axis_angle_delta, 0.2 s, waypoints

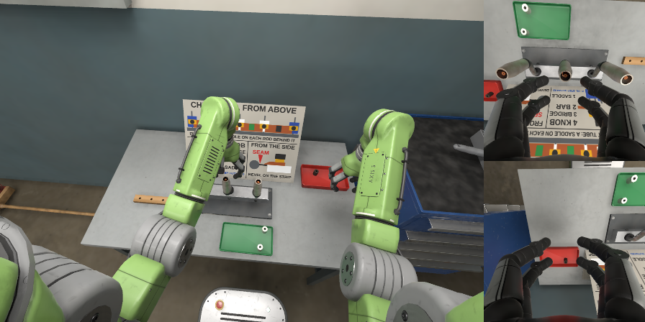R 473 -288 1024, 0 0 -100, -1 100 0, 40, tips 18 -28 147, 18 28 147, -18 28 146, -18 -28 146. L 497 92 1016, 0 0 -100, -1 100 0, 48, tips 19 32 146, 18 -32 146, -18 -31 146, -18 31 146. Base. Head 5 55. Camera 105 5 1639, 57 5 -82, 9 -100 0

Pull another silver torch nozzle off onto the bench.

right rotation: -0.93 -0.37 -0.01 0.1; thumb: 0.0 0.0 0.0; index: 0.0 0.0 0.0; middle: 0.0 0.0 0.0; ring: 0.0 0.0 0.0
left position: -0.1 0.0 -1.2; rotation: -0.33 -0.83 0.45 0.1; gripper: 4.3; thumb: 0.0 -0.1 0.0; index: 0.0 0.2 0.0; middle: 0.0 0.1 0.0; ring: 0.0 -0.1 0.0
base: 0.0 0.0 0.0
head: 0.1 0.0
